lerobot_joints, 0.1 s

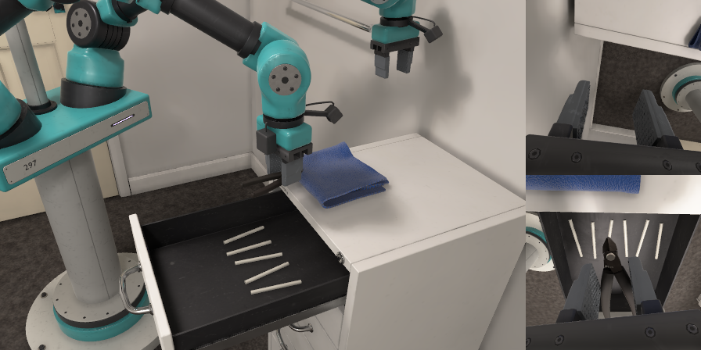R joints -20 61 69 -23 57 -33, 757 -20 207, 3 1 -100, 92 -39 3, 34. L joints 3 56 48 -22 71 -32, 817 385 293, 9 2 -100, -57 -82 -7, 50. Camera 1074 -598 624, -45 71 -54, 85 53 0
{"right_j1.pos": -20.3, "right_j2.pos": 61.2, "right_j3.pos": 69.2, "right_j4.pos": -22.9, "right_j5.pos": 57.1, "right_j6.pos": -33.3, "right_grip.pos": 36, "left_j1.pos": 3.1, "left_j2.pos": 55.9, "left_j3.pos": 48.1, "left_j4.pos": -22.2, "left_j5.pos": 71.0, "left_j6.pos": -32.4, "left_grip.pos": 53}

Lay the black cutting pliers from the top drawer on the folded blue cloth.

{"right_j1.pos": -23.4, "right_j2.pos": 64.3, "right_j3.pos": 64.5, "right_j4.pos": -22.8, "right_j5.pos": 57.5, "right_j6.pos": -40.1, "right_grip.pos": 26, "left_j1.pos": 3.1, "left_j2.pos": 55.9, "left_j3.pos": 48.0, "left_j4.pos": -22.1, "left_j5.pos": 71.0, "left_j6.pos": -32.5, "left_grip.pos": 53}
